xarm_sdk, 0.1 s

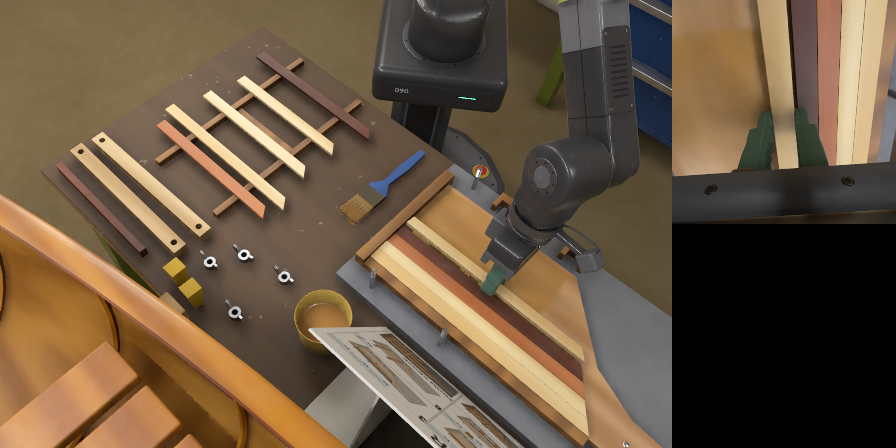R 611 92 47, 18 -14 -97, 78 -58 23, 18. Base. Camera 1040 -97 846, -52 -6 -85, -14 99 2
arm.set_servo_cartesian([611.0, 92.3, 46.8, 166.8, 0.0, 53.7])
arm.set_gripper_position(138)
base.move(0.0, 0.0, 0.0)

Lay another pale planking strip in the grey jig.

arm.set_servo_cartesian([610.9, 90.6, 46.9, 167.0, 0.1, 53.8])
arm.set_gripper_position(254)
base.move(-0.1, -0.1, 0.0)
